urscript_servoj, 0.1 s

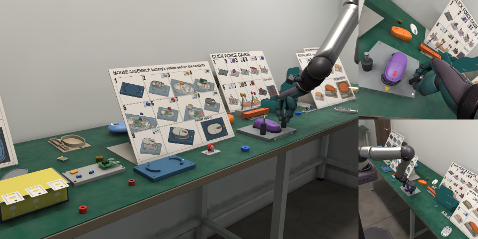R joints 48 81 33 118 11 -50 -49, 455 -64 852, 2 1 -100, 98 -20 2, 11, tips 15 33 124, 24 60 125, 6 58 125, -10 43 56, -22 42 51. Torso joints 869. Base. Camera -227 1056 1187, 73 -63 -27, -65 -76 1
servoj([0.8372, 1.4076, 0.5690, 2.0569, 0.1959, -0.8676, -0.8569])
rq_move(226)
set_thumb([0.015, 0.033, 0.124])
set_index([0.024, 0.060, 0.125])
set_middle([0.006, 0.058, 0.125])
set_ring([-0.010, 0.043, 0.056])
set_little([-0.022, 0.042, 0.051])
set_torso([0.869])
set_base([0.000, 0.000, 0.0000])

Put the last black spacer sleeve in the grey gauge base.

servoj([0.8375, 1.4124, 0.5673, 2.0539, 0.1919, -0.8698, -0.8558])
rq_move(255)
set_thumb([0.016, 0.046, 0.120])
set_index([0.022, 0.052, 0.123])
set_middle([0.006, 0.052, 0.122])
set_ring([-0.010, 0.044, 0.055])
set_little([-0.021, 0.041, 0.052])
set_base([0.000, 0.000, -0.0001])
